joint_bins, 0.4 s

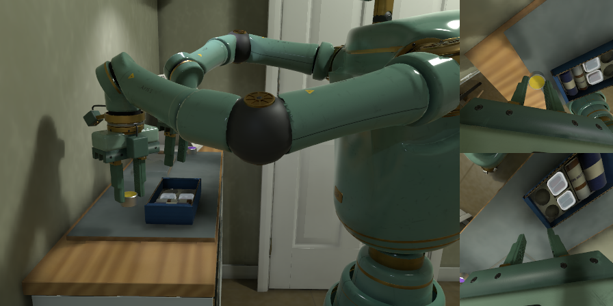R joints 112 18 -108 89 -111 87 -109, 547 -57 93, 12 1 -99, 44 89 6, 44. L joints 87 24 -68 73 117 -126 45, 603 165 92, 0 0 -100, -69 -73 0, 32. Torso joints 256. Base. Camera 424 818 349, -1 -96 -26, -100 1 1

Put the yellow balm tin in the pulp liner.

131 152 125 140 128 136 154 102 130 124 123 137 132 127 138 68 128 128 128 128
